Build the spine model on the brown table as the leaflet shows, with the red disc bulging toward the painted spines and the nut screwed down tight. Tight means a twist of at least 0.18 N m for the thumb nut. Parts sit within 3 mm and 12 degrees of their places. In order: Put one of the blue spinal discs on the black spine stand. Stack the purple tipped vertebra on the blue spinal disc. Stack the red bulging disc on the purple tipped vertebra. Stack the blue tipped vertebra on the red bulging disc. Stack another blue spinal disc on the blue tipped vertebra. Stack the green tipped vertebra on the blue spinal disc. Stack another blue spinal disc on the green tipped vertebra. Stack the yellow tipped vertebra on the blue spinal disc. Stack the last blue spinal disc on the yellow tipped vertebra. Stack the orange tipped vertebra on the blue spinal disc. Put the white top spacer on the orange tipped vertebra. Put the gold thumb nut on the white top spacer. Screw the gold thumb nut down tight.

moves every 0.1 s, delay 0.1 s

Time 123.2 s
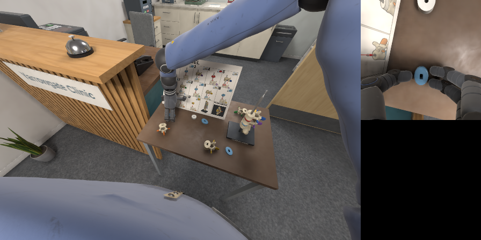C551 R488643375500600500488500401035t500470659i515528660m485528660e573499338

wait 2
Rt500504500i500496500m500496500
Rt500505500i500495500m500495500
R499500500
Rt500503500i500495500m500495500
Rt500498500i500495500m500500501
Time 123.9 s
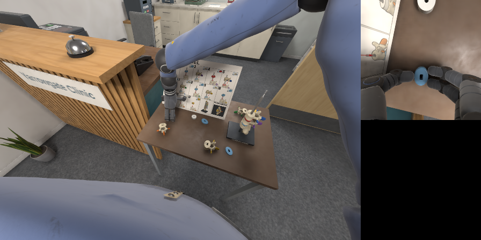C551 R488643375500600500488500401026t500475659i515523660m485524660e573499338

R500500499m500501500
Rt500500499i500501500m500499500
Rt500503499i500501500m500498500
Rt500504499
Ri500499499m500497499
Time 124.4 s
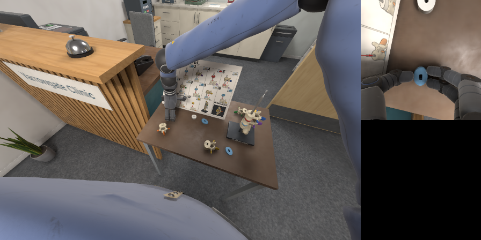C551 R488643375500600500488500401025t500474658i515521660m485523660e573499338

Ri500498499
hold
Ri500498500
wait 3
R499499500
R499497499
R499495499
R500493500
R500491500
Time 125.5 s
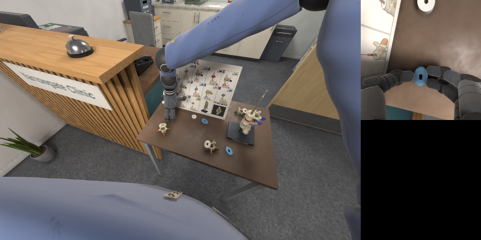C551 R488642375500600500488500401025t500474658i515521660m485523660e573498337

R500490499
R499490499
R499491499
R499492500
R500494500
